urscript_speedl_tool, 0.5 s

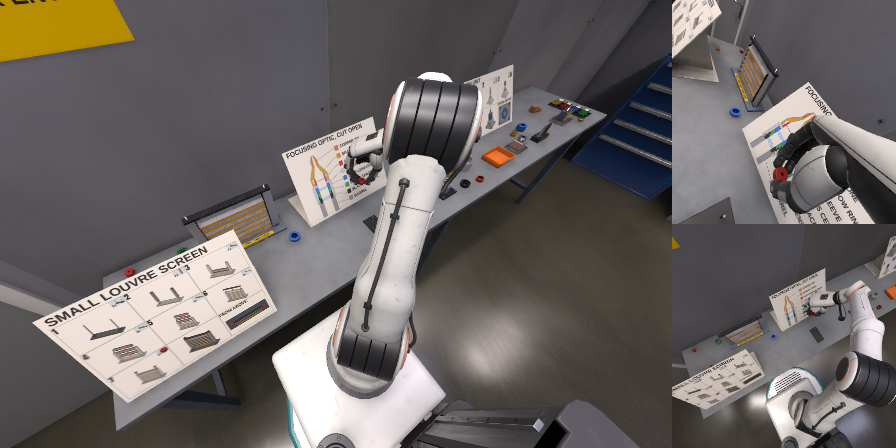R 94 588 663, 1 100 1, -95 1 31, 18, tips 22 47 176, 34 85 177, 8 87 178, -14 62 79, -31 60 72. Base. Head -34 52. Camera 778, 0 79 62, 100 0 0

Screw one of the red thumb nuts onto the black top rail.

speedl(in_tool([0.099, 0.188, -0.085, 0.00, 0.00, -0.61]), a=5)
rq_move(249)
set_thumb([0.000, 0.000, 0.000])
set_index([0.000, 0.000, 0.000])
set_middle([0.000, 0.000, 0.000])
set_ring([0.000, 0.000, 0.000])
set_little([0.000, 0.000, 0.000])
set_base([0.000, 0.000, 0.000])
set_head([0.00, 0.00])
